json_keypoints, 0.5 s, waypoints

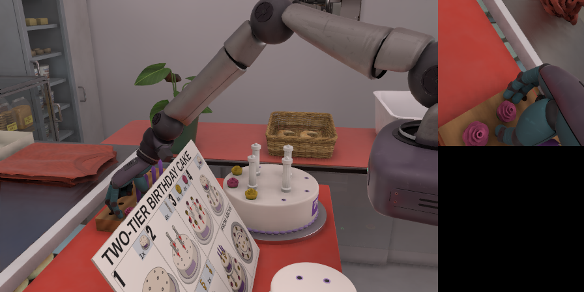R 706 61 52, 0 0 -100, 71 71 0, 39, tips 15 20 125, 24 73 126, 7 74 125, -10 40 66, -22 39 59. Base. Camera 107 727 539, 43 -83 -35, -89 -45 -2
{"arm": {"points": [706.0, 61.7, 172.5, 684.7, 40.3, 52.6, 726.6, 82.2, 52.4], "thumb": [14.7, 19.5, 124.6], "index": [23.8, 73.4, 125.8], "middle": [6.7, 74.2, 125.1], "ring": [-10.1, 39.9, 65.9], "little": [-21.8, 39.0, 59.3]}, "base": [0.0, 0.0, 0.000]}

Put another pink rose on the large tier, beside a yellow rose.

{"arm": {"points": [705.2, 60.7, 172.6, 695.0, 50.5, 52.5, 716.0, 71.9, 52.7], "thumb": [14.8, 27.4, 124.1], "index": [24.0, 61.8, 125.5], "middle": [6.6, 63.8, 125.1], "ring": [-10.2, 39.9, 65.8], "little": [-21.5, 38.9, 59.3]}, "base": [-0.1, -0.3, 0.000]}
